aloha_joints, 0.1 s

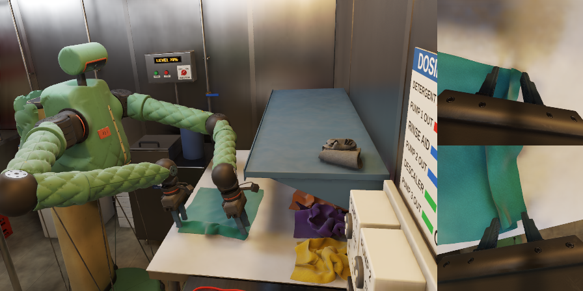R joints 95 64 -112 133 -112 72 -107, 590 -275 931, 19 0 -98, 0 -100 0, 42. L joints 80 -1 -89 74 63 -84 77, 835 -282 933, 29 1 -96, 0 -100 -1, 42. Torso joints 709. Base. Camera 1104 -1336 1646, -29 89 -34, 96 28 -8
[1.394, -0.016, -1.558, 1.300, 1.095, -1.465, 1.339, 0.38, 1.660, 1.113, -1.949, 2.323, -1.950, 1.264, -1.866, 0.38, 0.709, 0.000, 0.000, 0.000]

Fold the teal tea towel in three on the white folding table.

[1.405, 0.006, -1.544, 1.334, 1.097, -1.483, 1.352, 0.38, 1.678, 1.097, -1.931, 2.331, -1.916, 1.293, -1.855, 0.38, 0.710, 0.000, 0.000, 0.001]
